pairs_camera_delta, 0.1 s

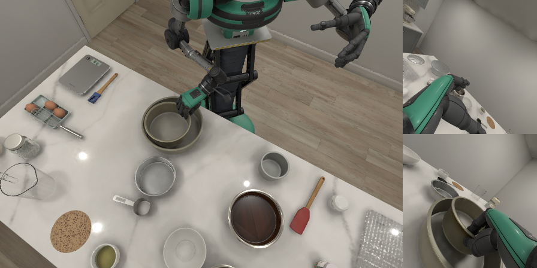R -66 -80 979, -32 58 74, -76 30 -57, 0, tips 16 37 123, 21 50 125, 6 49 123, -12 51 122, -27 63 109. L 329 -241 578, -92 38 4, -33 -83 45, 96, tips 15 12 123, 21 -106 124, 4 -106 125, -13 -107 122, -28 -104 102. Camera 940, 2 -43 -90

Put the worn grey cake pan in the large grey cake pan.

R: position x=+0 y=+7 z=+15 rotation rx=-0.2 ry=-0.2 rz=+0.0 thumb thumb_x=+3 thumb_y=+36 thumb_z=-20 index index_x=-2 index_y=-21 index_z=-11 middle middle_x=-1 middle_y=-7 middle_z=-4 ring ring_x=+1 ring_y=-4 ring_z=-2 little little_x=+0 little_y=+0 little_z=+0 | L: position x=+0 y=+0 z=+0 rotation rx=+0.1 ry=+0.0 rz=+0.0
